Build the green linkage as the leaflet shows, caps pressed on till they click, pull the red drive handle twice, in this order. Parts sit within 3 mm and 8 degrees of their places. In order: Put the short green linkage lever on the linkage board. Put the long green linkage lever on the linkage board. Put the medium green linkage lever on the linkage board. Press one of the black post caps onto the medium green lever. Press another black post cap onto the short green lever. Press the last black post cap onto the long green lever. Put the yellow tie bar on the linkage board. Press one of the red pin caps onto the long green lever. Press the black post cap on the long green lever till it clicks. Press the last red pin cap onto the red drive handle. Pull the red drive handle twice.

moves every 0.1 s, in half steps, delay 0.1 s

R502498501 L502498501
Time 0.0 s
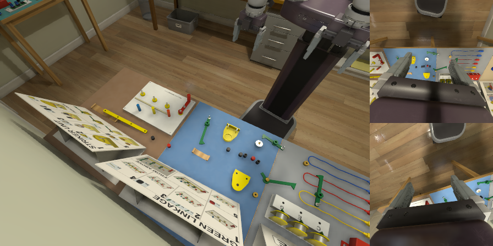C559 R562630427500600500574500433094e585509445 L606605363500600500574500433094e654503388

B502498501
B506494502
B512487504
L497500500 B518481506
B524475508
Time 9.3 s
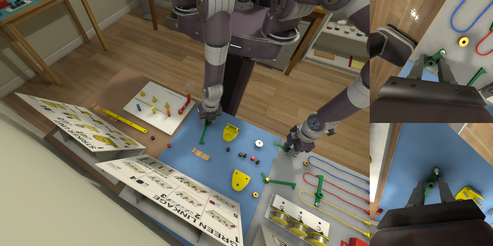C559 R521687360500600499598500520037e517562376 L606688325500600500491500400037e605560329

hold
R500498503500500500463 L499496504500500500463
hold
L499498502
hold
hold
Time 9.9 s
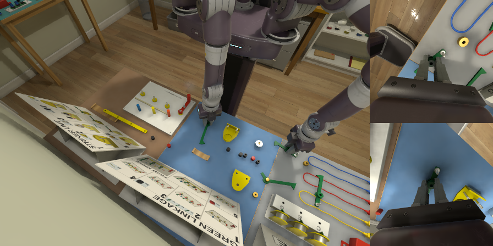C559 R521687360500600500598500520018e517562376 L606688325500600501491500400018e605560329

hold
R499492502
R497484503
R496472505
R492462506
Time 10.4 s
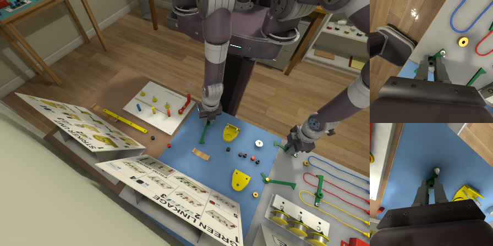C559 R521684360500600499598500520018e517559376 L606688325500600500491500400018e605560329

R481450510
R470442517
R460442524
R449448530503504500500
R438456537503506500500
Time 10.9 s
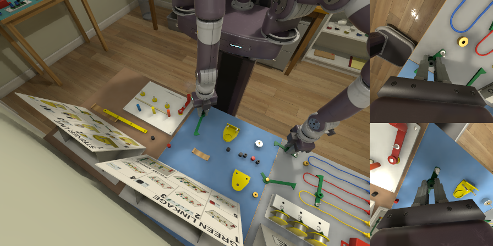C559 R511669365500600499598500518018e509544380 L606688325500600500491500400018e605560329

R430462543502506501500
R429470545
R429478545500504500500
R429482542500506500500
R427484538503506500500
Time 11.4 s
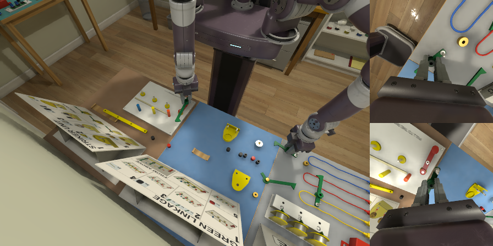C559 R494662375500600499599500514018e496536383 L606688325500600501491500400018e605560329

R424486538503504500500
R424490541500504500500e433490533
R424494541500506500500e434496536
R423498540e439500543 Le501500498
R425502539502504501500
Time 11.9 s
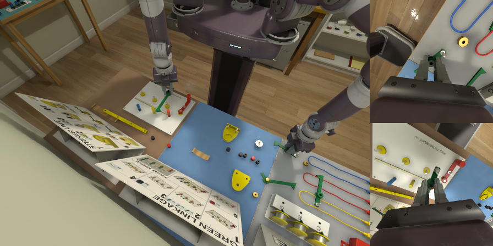C559 R474660386501600499600499509018e477533390 L606688325500600500491500400018e605560329

R425506539502506501500
R423510540500506503500
R421514538
R421516538502504501500
R422518537502506501500
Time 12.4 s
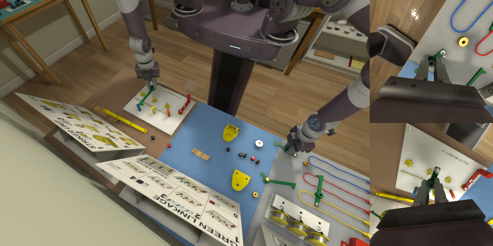C559 R454664397501600499600499505018e459537402 L606688325500600500491500400018e605560329

R429524532502508501500
R440532528502506501500
R455534523
R470530517500502503500
R482522509
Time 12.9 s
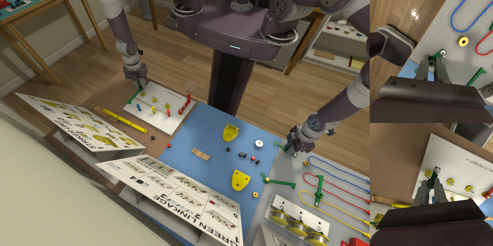C559 R439672405501600500600499500018e445545409 L606687325500600500491500400018e605560329

R493514505
R499506502500500500500
hold
hold
hold
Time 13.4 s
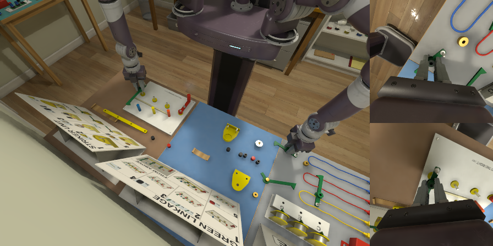C559 R437675406500600500600500500018e444549411 L606688325500600501491501400018e605560329

R502500504
R503502505
R502502504
R500502503
hold
hold
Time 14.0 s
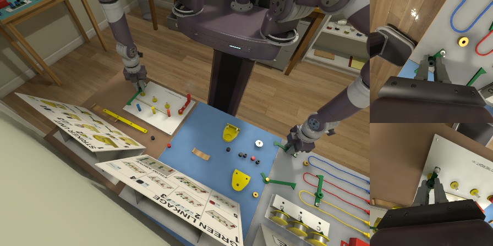C559 R437676406500600500600500500018e444549411 L606688325500600500491500400018e605560329

hold
R502500501
R502504501
R500506503
R500506503
R500510503
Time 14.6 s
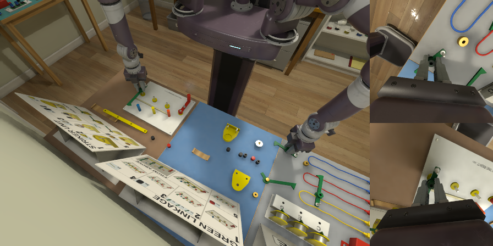C559 R437677406500600500600500500018e445551411 L606688325500600500491500400018e605560329

R502512501
R502512501
R500514503
R502514501
R502510501
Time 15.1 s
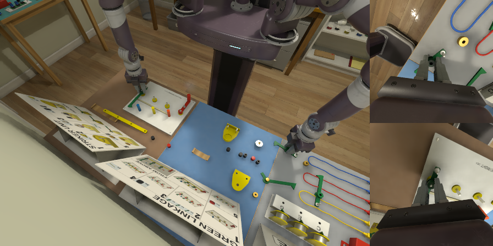C559 R438681406500600500600500500018e445555411 L606688325500600501491501400018e605560329

R502508501
R502506501
hold
hold
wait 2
R502500501498500499515
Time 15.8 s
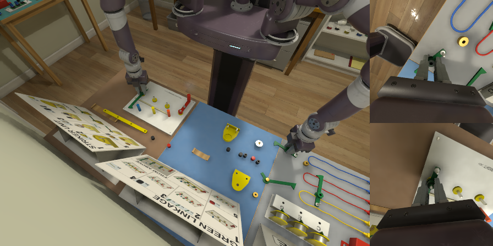C559 R438683406500600500600500500018e445556411 L606688325500600500491500400018e605560329

R502500501498500499512
hold
hold
hold
hold
R500492503 L499492502
